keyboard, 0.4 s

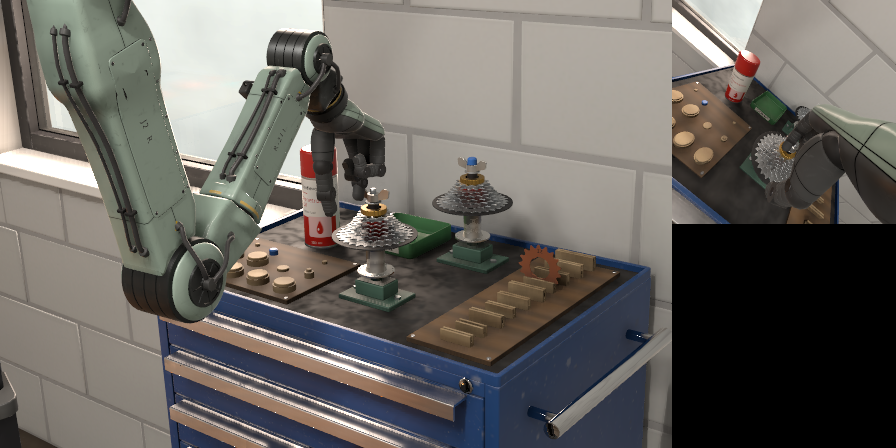R -9 486 1517, 0 100 0, 55 1 84, 37, tips 19 17 148, 20 93 150, 8 53 90, -13 48 79. Base. Camera 656, -2 33 94, 100 5 0

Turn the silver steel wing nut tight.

> d1 w9 z2 index 0 2 0
